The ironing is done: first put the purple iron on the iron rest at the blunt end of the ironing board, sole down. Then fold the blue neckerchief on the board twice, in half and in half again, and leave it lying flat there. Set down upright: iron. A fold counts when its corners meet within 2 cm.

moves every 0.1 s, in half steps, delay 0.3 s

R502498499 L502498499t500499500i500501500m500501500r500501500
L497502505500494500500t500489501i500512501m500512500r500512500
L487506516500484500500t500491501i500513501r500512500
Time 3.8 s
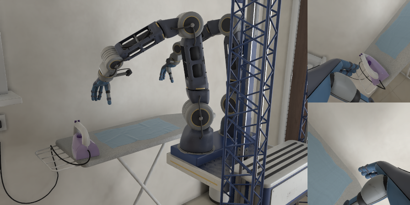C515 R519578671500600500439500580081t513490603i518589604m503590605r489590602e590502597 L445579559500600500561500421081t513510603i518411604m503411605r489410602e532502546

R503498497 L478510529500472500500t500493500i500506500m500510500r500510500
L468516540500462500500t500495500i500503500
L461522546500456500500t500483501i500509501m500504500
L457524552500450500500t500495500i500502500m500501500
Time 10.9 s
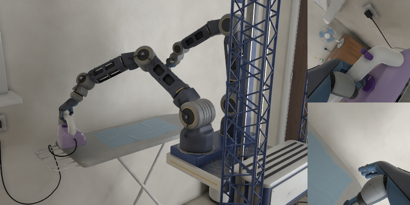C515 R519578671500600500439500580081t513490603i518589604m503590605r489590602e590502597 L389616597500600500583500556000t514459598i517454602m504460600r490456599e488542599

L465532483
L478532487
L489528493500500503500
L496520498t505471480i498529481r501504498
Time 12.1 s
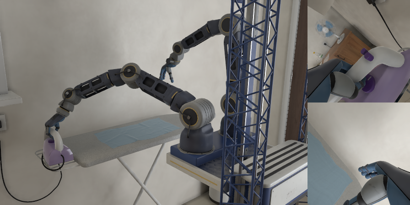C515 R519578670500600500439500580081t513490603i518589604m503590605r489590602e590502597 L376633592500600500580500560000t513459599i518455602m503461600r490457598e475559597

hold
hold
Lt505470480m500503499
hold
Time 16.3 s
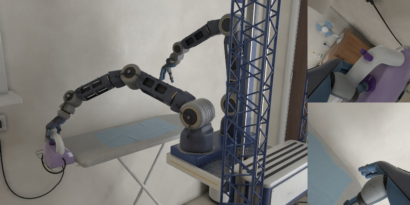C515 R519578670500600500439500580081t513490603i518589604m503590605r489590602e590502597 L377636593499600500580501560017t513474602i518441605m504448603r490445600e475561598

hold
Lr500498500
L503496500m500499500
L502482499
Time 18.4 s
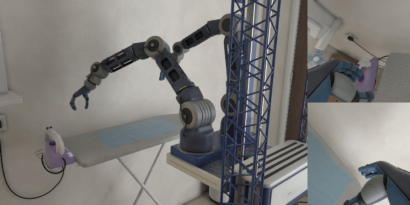C515 R518578670500600500439500579081t513493604i518585605m503586605r490586602e590502597 L409604624500600500600500508038t513486604i518436605m503435605r490435602e507524595

R479550476500460500500t500511500i500490500m500488500r500488500 L571512578502578499500
R475558474500454500500t500507500i500498500m500498500r500495500 L571516581502578499500
R474564472500450500500t502526495i500487498m500493499r500496500 L568518581502578499500m500499500
R473566471501446502500t500502500i500497500m500498500 L567522579500578500500
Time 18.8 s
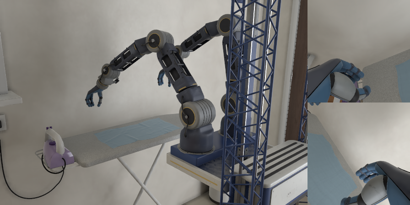C515 R515585667501600500425501566053t513507605i518571606m503572605r490572602e588502600 L424605639500600500590500457023t513476603i518442605m503439605r490436602e506519586

R474566472501446502500t502521494i500484497m500489498 L564526579502578499500
R475566474500446500500t499490501i500503500m500500501 L563530581502578499500
R477568472498446501500m500502500 L559536579500578497500
R478570474500446503500i500508501 L557544577500580497500
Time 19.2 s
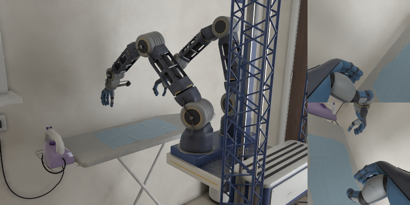C515 R508601661501600500405500530027t513523604i518561605m503564605r490565602e584506616 L441610660499600499544500410036t513485604i518437605m503436606r490436602e490526577

R478570477501446502500 L551550572502580499500
R479570478500446500500 L544552565502576499500
R482572479500448500500 L537556553502570499500
R483570480500450500500 L530558542500564500500
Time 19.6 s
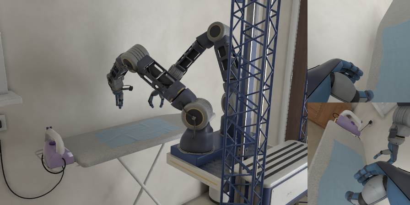C515 R503616655500600500401500489035t512516604i518563605m503564605r490564602e581516636 L454619677500600499484499401036t513485604i518437605m503436605r490436602e474546584

R486566483500454500500 L521556532500556500500
R488560486500460500500 L515554521500546500500
R491550486500476500500 L510548512500534500500
R492540488 L508540506500524500500
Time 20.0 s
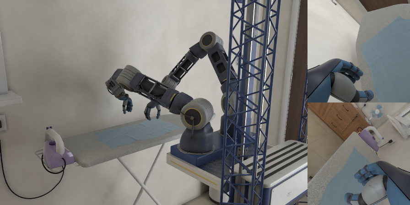C515 R498632651500600500412500452036t512515604i518563605m503564605r490564602e573530650 L461632689500600500437500422036t513485604i518437605m503436605r490436602e473570599

R496530493 L505532503
R498520494 L503526500
R499510496 L502512499501500502500
hold
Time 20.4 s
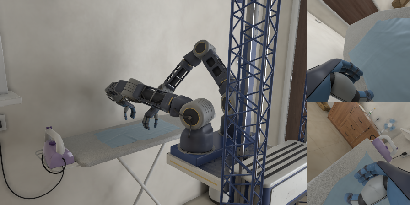C515 R496643649500600500421500439036t512515604i518563605m503564605r490564602e569538655 L463642692501600500421500439036t513485604i518437605m503436605r490436602e477582607

hold
L500498497
hold
L502498499
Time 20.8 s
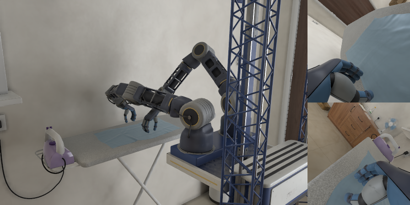C515 R496645648500600500421500439036t512515604i518563605m503564605r490564602e568539656 L463645692500600500421500439036t513485604i518437605m503436605r490436602e476583607

hold
R502496499
hold
hold
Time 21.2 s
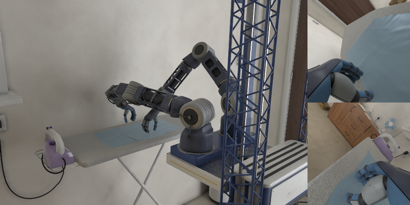C515 R496645648500600500420500439036t512515604i518563605m503564605r490564602e568539656 L463645692500600500421500439036t513485604i518437605m503436605r490436602e477583607

hold
R502516499e491510505 L502516499
R503532497 L500534500
R503534497 L500536500
R503528500 L502528499
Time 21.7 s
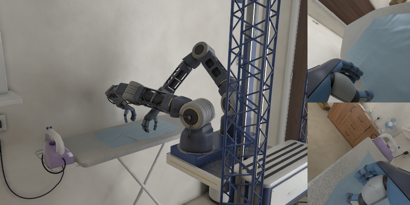C515 R496645648500600500420500439036t512515604i518563605m503564605r490564602e569538656 L463645692500600500421500439036t513485604i518437605m503436605r490436602e477583607

R503520500 L502518499
R502514499 L503514497
hold
hold
